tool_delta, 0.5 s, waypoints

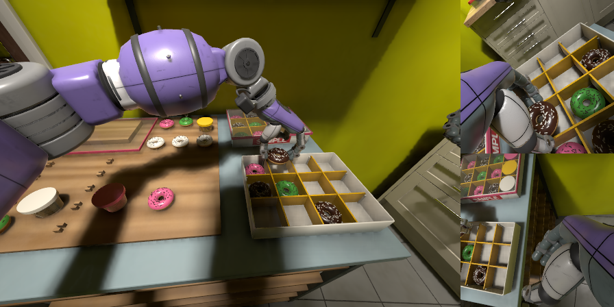R 420 141 219, -65 61 -46, -2 59 81, 39, tips 15 20 124, 21 74 125, 4 74 125, -12 75 122. L 120 250 290, 0 100 0, -100 0 -5, 50, tips 16 -14 124, 23 -79 125, 6 -79 125, -10 -41 59. Base. Camera 322, 0 65 76, 100 0 0

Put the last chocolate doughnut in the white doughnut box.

R500500500t500500500i500500500m500500500 L501487508500499500485t499495499i500503499m500504499r500500501 B500500500
